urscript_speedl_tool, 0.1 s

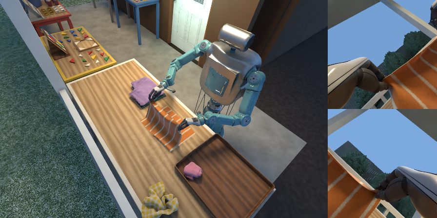R -58 970 890, -51 68 -52, -48 -73 -48, 0, tips 15 37 125, 22 52 126, 3 51 125. L 145 973 635, -69 68 -25, 64 73 23, 0, tips 12 -39 125, 21 -48 125, 9 -51 127. Base. Camera 1970, 3 77 64, 100 -4 0

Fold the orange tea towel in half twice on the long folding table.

speedl(in_tool([0.015, -0.149, -0.021, 0.09, 0.01, 0.02]), a=5) # right
rq_move(255) # right
set_thumb([0.000, 0.000, 0.000]) # right
set_index([0.000, 0.000, 0.000]) # right
set_middle([0.000, 0.000, 0.000]) # right
speedl(in_tool([0.049, 0.152, -0.021, -0.10, -0.01, 0.00]), a=5) # left
rq_move(254) # left
set_thumb([0.000, 0.000, 0.000]) # left
set_index([0.000, 0.000, 0.000]) # left
set_middle([0.000, 0.000, 0.000]) # left
set_base([0.000, 0.000, 0.00])
